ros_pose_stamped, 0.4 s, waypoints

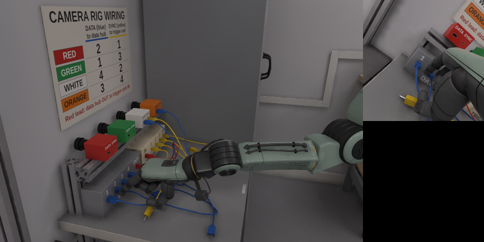R 645 490 32, 41 13 -90, 86 29 43, 25, tips 23 41 128, 24 119 150, 8 52 87, -13 48 78. Camera 196 963 512, 53 -77 -36, -83 -56 0
pose: {position: {x: 0.6454, y: 0.4899, z: 0.0317}, orientation: {x: 0.569, y: 0.792, z: 0.176, w: 0.133}}
gripper: {position: 0.0253}
thumb: {thumb_x: 0.0227, thumb_y: 0.0412, thumb_z: 0.1282}
index: {index_x: 0.0239, index_y: 0.1190, index_z: 0.1504}
middle: {middle_x: 0.0084, middle_y: 0.0522, middle_z: 0.0874}
ring: {ring_x: -0.0134, ring_y: 0.0482, ring_z: 0.0779}

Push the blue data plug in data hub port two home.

pose: {position: {x: 0.6219, y: 0.4750, z: 0.0434}, orientation: {x: 0.570, y: 0.791, z: 0.176, w: 0.132}}
gripper: {position: 0.0270}
thumb: {thumb_x: 0.0220, thumb_y: 0.0420, thumb_z: 0.1280}
index: {index_x: 0.0272, index_y: 0.1220, index_z: 0.1504}
middle: {middle_x: 0.0083, middle_y: 0.0522, middle_z: 0.0872}
ring: {ring_x: -0.0134, ring_y: 0.0481, ring_z: 0.0779}
